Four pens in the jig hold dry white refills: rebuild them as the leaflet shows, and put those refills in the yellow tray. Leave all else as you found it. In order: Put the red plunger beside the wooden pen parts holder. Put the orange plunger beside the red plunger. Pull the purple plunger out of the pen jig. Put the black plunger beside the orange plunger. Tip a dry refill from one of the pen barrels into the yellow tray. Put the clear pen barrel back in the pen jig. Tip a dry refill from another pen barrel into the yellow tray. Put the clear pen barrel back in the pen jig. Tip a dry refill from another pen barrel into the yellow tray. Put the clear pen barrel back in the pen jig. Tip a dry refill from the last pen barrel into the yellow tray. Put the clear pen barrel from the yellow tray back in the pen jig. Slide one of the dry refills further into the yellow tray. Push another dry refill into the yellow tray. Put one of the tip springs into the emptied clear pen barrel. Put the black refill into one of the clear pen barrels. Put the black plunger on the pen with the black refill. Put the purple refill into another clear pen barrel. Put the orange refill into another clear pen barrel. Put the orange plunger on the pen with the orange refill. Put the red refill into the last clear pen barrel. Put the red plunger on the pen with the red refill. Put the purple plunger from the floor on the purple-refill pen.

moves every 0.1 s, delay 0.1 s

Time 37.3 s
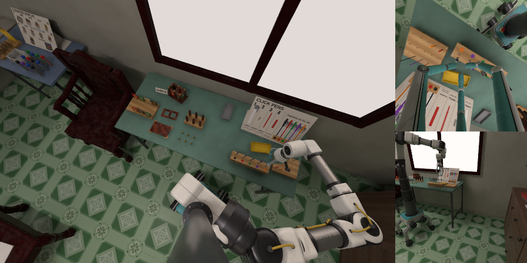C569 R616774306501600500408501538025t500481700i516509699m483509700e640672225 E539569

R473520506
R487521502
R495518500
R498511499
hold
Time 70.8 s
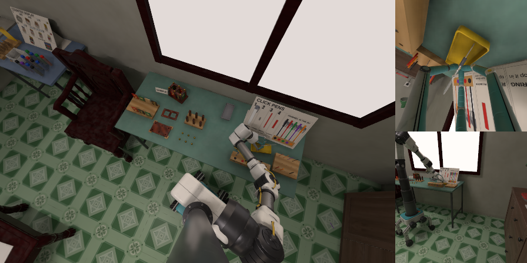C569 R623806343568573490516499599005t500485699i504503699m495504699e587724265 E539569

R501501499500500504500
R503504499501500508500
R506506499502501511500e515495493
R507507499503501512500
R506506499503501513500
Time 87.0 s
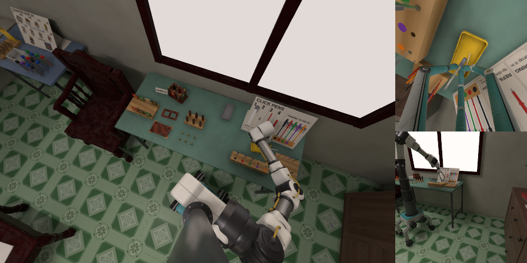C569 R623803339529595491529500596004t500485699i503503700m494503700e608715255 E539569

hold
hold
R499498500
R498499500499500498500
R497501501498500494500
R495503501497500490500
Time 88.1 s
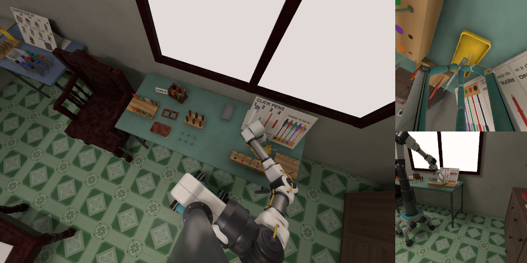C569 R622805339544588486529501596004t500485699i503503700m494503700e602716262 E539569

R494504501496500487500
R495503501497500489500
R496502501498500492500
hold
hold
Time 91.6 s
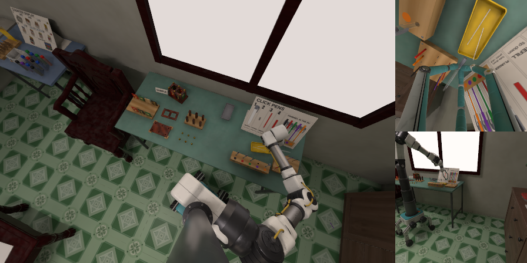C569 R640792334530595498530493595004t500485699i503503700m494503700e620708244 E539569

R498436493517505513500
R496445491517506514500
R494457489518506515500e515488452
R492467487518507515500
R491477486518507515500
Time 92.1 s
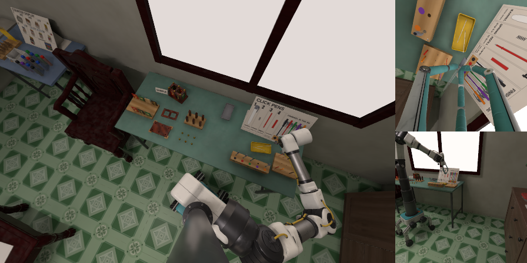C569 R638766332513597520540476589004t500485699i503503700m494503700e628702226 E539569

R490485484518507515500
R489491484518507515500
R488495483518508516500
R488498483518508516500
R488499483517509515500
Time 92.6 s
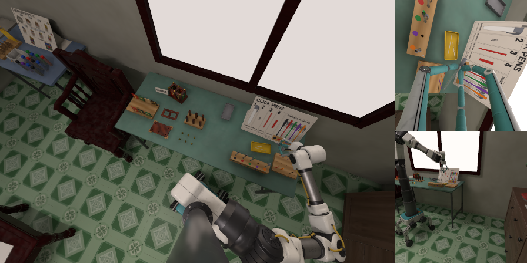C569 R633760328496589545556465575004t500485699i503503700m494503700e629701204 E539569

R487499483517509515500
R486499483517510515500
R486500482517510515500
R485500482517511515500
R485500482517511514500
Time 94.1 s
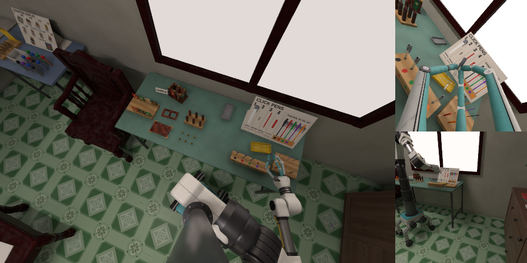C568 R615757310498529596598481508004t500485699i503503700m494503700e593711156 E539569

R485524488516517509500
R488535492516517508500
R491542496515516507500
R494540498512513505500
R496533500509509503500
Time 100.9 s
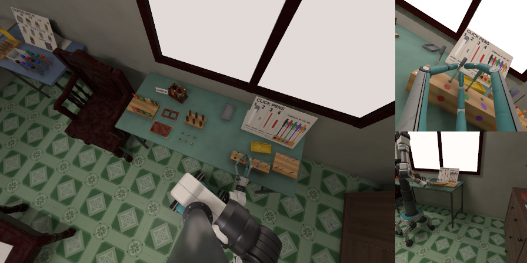C569 R586793318528500596596500472016t500484700i513507699m489507700e554740175 E539569

Rt500500499i496498500m505497500
Ri496498500m505497500
Ri496497500m505497500
Ri496497500m501499499
Ri496497500
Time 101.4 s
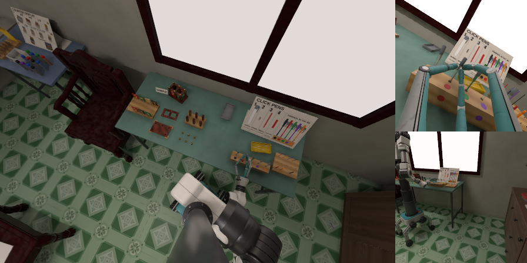C569 R586793318528500596596500472008t500483700i507504700m495504700e554740175 E539569

Ri499499499m503498499
R498498501t500505498i494496497m508495497
R497492501t500506498i493496497m509494497
R498485501i493496497
R498477500
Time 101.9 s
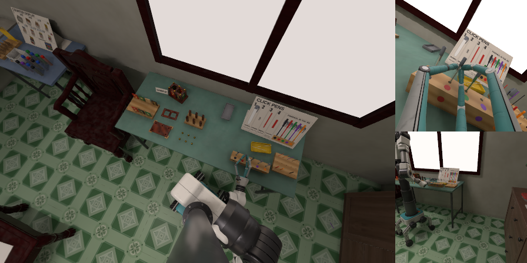C569 R586792318528500596596500472005t500484699i506503699m496503699e553740175 E539569

R499473500
R499475500
R499480501
R499488500
hold
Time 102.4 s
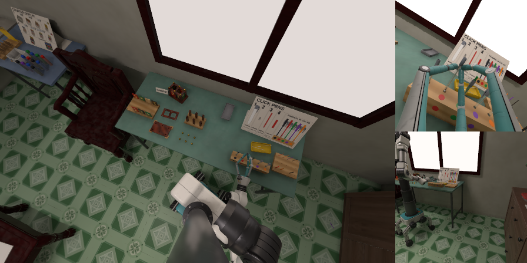C569 R586783318528500596596500472005t500484699i506503699m496503699e549738171 E539569

hold
hold
hold
hold
R499487501498500500500
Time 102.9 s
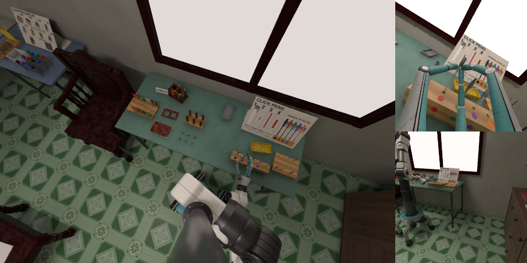C569 R586782318528500596596500472005t500484699i506503699m496503699e548737170 E539569

R500472501496499499500
R500455503491496497500
R502446503486493495500
R506447505481491493500
R510455505479491493500
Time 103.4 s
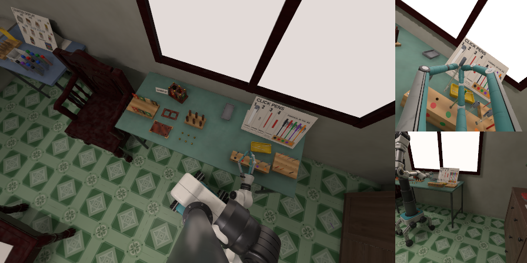C568 R586768319523510597597494477004t500484699i505503699m497503699e537735168 E539569

R513466507478491493500i496497498m505494497
R515475509478491493500
R517483511478491493500i495497498
R519489513478491493500
R520493514478491493500
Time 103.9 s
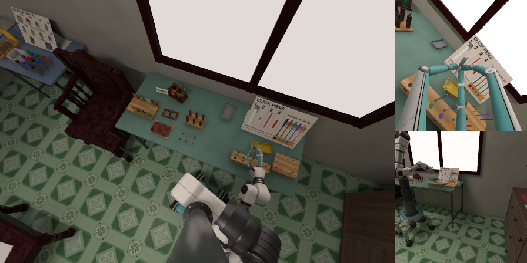C569 R592757322513538592598479495005t500484699i505503699m496502700e530740179 E539569

R520496516478491493500m508496497
R520497516478490493500m507496497
R520498516477490493500
R520497516478490493500m506495497
R519498516478491493500m507495497
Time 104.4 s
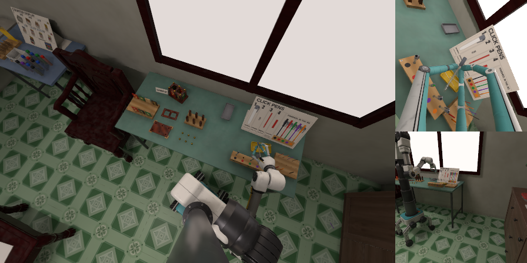C569 R600758327506564576594470517004t500484699i505503699m497502699e554747195 E539569

R519498516478491493500
R519498517478491493500
R518498517478490493500
R518498517478490493500
R518498516478490493500
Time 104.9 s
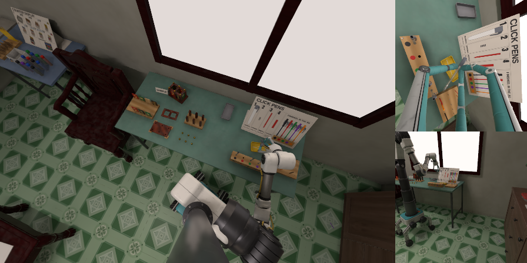C569 R608759332505585553587470539005t500484699i505503699m496502700e578744217 E539569

R518498517478491493500m506495497
R517501517478491492500
R516505517478491492500
R514512515478490493500
R514520514479490493500
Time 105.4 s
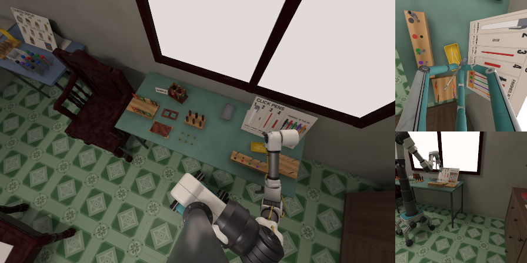C569 R616761337510597524577477560005t500484699i505503699m496502699e593734238 E539569

R511532513479491493500
R509545511480491493500
R504556508482492493500
R502564505484493494500
R499566503486494495500
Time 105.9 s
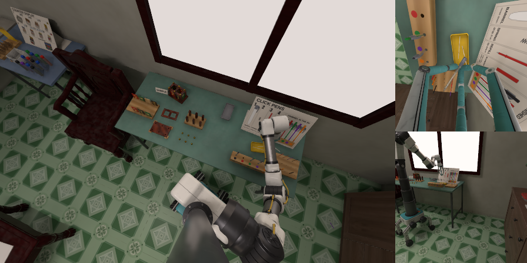C569 R621779340518598496567491574005t500484699i505503699m496502699e596726253 E539569

R498563502488494495500
R498551501491495496500
R498538500494496497500
R499520500
hold
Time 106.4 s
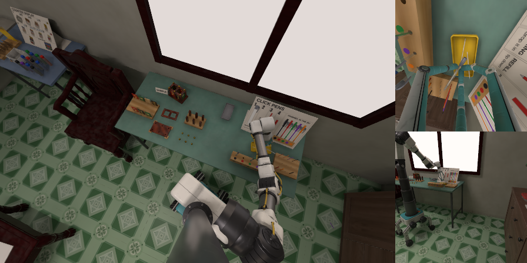C569 R622802340524595482561500579005t500484699i505503699m496502699e590724262 E539569

R498501500
hold
hold
hold
hold
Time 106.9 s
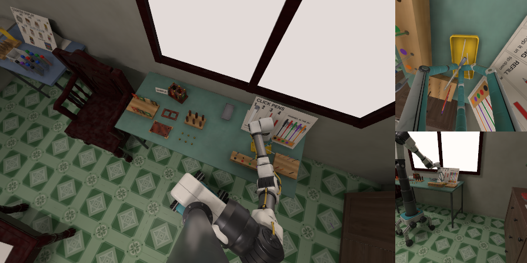C569 R622803340524595482560500580005t500484699i505503699m496502699e589725263 E539569

hold
R499499499
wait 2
R498499500497500497500
R496501501495500494500
R495502503493500491500
R495503502492500490500
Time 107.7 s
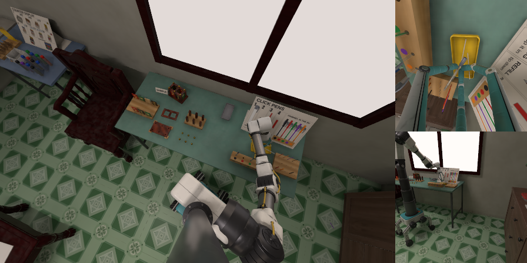C569 R622804340528594479560500580005t500484699i505503699m496502699e588724265 E539569

R495503502492500489500
R495503502492499489500
R496503502492499489500
R495503502492499489500
R496503502492500489500
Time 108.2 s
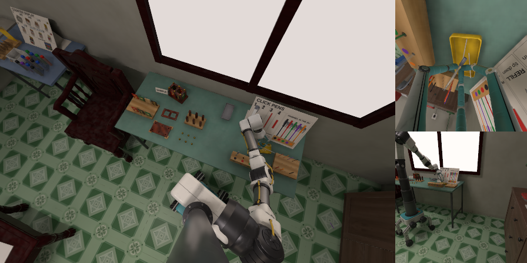C569 R621805340542585468560501580005t500484699i505503699m496502699e581721274 E539569

R495503502493500490500
R495504501493499492500e463478533
R497502501495499493500e463477531
R499499500
hold
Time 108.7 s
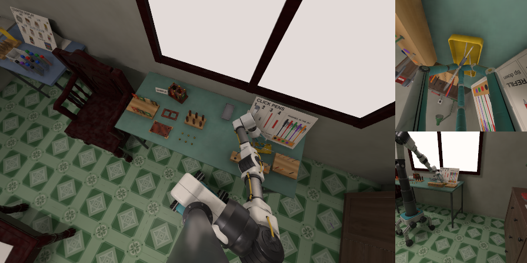C569 R621807340552575460559501580005t500484699i505503699m496502699e567713287 E539569

hold
hold
hold
hold
hold
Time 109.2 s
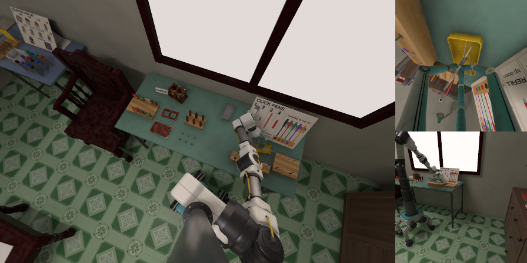C569 R622806340553575460560501580005t500484699i505503699m496502699e565712289 E539569

R498503497502500503500
R501504495504500506500e525516479
R505505493506500509500e534522470
R508505493508500510500e533520469
R507506494508500510500e530516471
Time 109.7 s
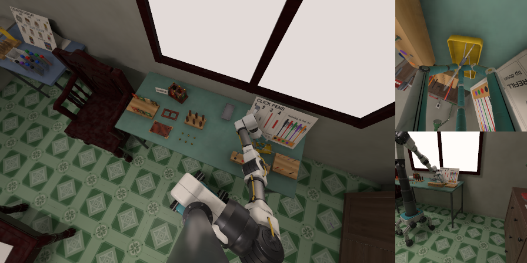C569 R622809339547580464559501580005t500484699i505503699m496502699e572716283 E539569

R506506494508500510500e526512474
R506505494507500509500
R509502492506500508500
R512498490
R515495487
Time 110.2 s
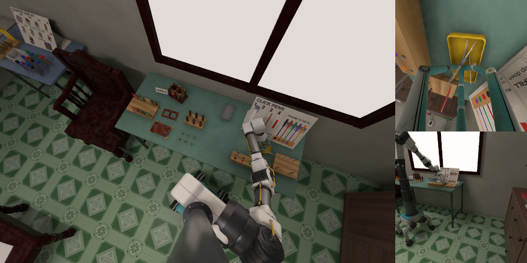C569 R625812337536589473559501581005t500484699i505503699m496502699e583722271 E539569

R516492487
R517491486
R517491486
R517491486
R516492486
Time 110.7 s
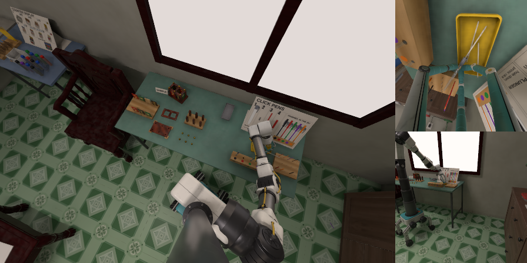C569 R632809332535590473559501581005t500484699i505503699m496502699e589724264 E539569

R514493488
R509495492
hold
hold
hold
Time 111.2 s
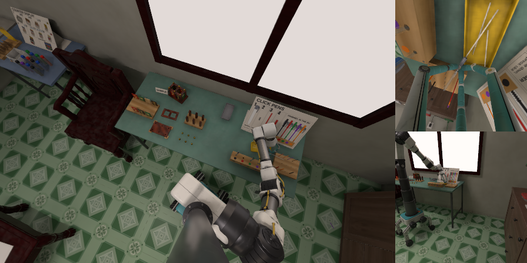C569 R636807328535590473559501581005t500484699i505503699m496502699e593725260 E539569

R499481500503501501500
R499462499506502502500
R500443498509504503500
R500435496511504503500e521499475
R499431497512505504500e520498477
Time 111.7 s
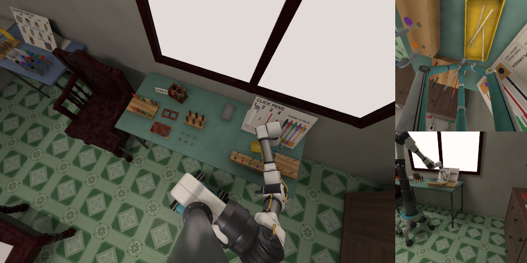C569 R636795328532592479561496579005t500484699i505503699m496502699e596725254 E539569

R497430496513505505500e517498479
R493435495515507506500e511501479
R489441493518507506500
R485453491520508507500
R482463490520508507500
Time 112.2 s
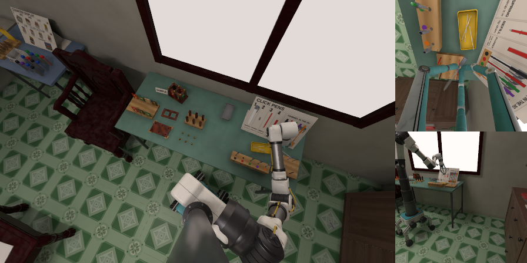C569 R634768328524597499568483571005t500484699i505503699m496502699e602726244 E539569

R480476489520508507500
R478484489520508507500
R476491488521508507500
R475495488521509507500
R474498488521509507500
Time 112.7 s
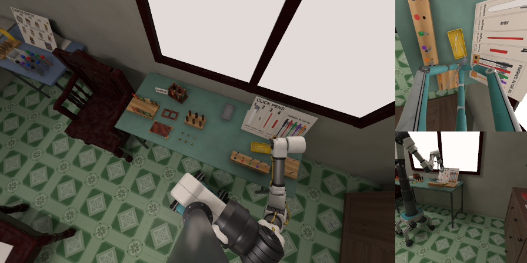C569 R625760325515595527578472555005t500484699i505503699m496502699e596734230 E539569

R474499488521508507500
R474499488521508507500
R474499488521508507500
R473499488521508507500
R473500489521508507500
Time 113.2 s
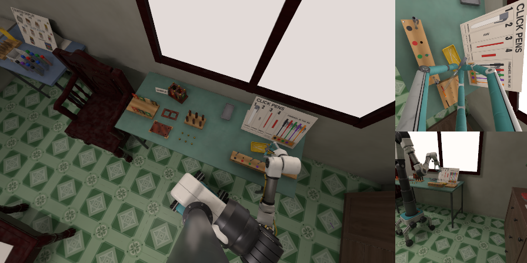C569 R614759323510584554587467535005t500484699i505503699m496502699e581743212 E539569

R473500489521508507500
R473500489521508507500
R474500489521508507500
R473501489522508507500
R473501489522508507500
